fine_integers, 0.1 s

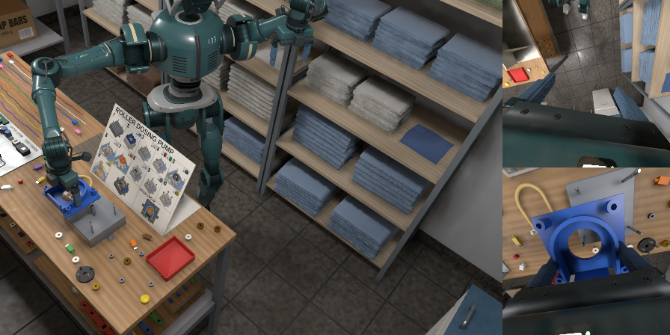R 453 -536 1018, 0 -1 -100, 89 45 0, 103. L 397 232 1390, 0 0 -100, 0 100 0, 110. Base. Camera 1496 -473 2206, -60 35 -72, 38 92 12
45266,-53620,101797,16407,26755,-84,10344,39727,23210,139005,17,-31400,9,11000,0,0,0

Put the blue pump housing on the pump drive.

45676,-52862,101750,16408,26752,-79,9400,39730,23232,138998,19,-31399,14,11000,4,10,0
